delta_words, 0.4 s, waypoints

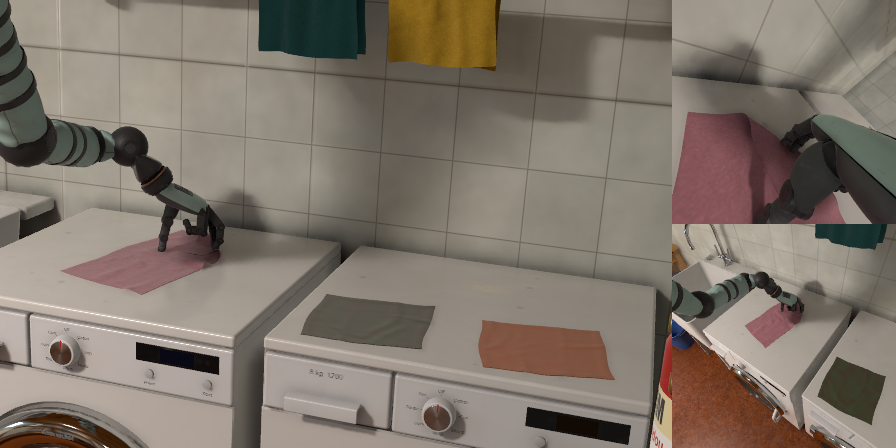R -263 606 1918, 3 100 1, 97 -3 24, 90, tips 16 -8 124, 25 97 126, 5 97 126, -11 40 66, -27 38 60. Base. Camera 621, 1 28 96, 100 -5 0

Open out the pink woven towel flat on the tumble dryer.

R right 5 down 2 near 1 open 6t499491497i501509499m500509500r500500500l500499500 B500500500
